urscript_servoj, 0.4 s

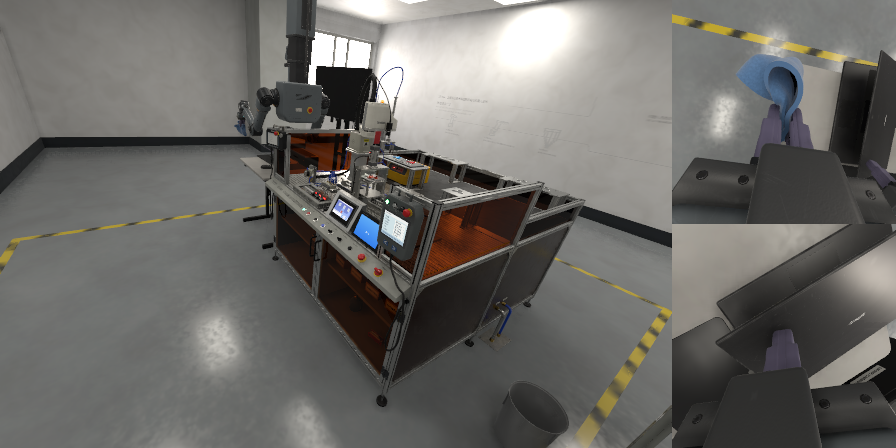R joints 17 2 -23 81 -27 -74 -25, 556 -62 135, 34 12 -93, 91 -28 29, 0. L joints 34 -1 0 87 -10 -95 10, 671 224 347, 44 0 -90, 0 -100 0, 11. Torso joints 520. Base. Camera -2079 1102 777, 71 -55 -44, -57 -82 10
servoj([0.3001, 0.0403, -0.3939, 1.4178, -0.4691, -1.2833, -0.4290]) # right
rq_move(255) # right
servoj([0.5875, -0.0139, -0.0074, 1.5167, -0.1733, -1.6496, 0.1782]) # left
rq_move(224) # left
set_torso([0.520])
set_base([0.000, 0.000, 0.0000])

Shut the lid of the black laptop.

servoj([0.3646, 0.0472, -0.5634, 1.1885, -0.3516, -1.0696, -0.4489]) # right
servoj([0.5876, -0.0167, -0.0024, 1.5166, -0.1768, -1.6493, 0.1718]) # left
rq_move(236) # left
set_base([0.000, 0.000, 0.0001])
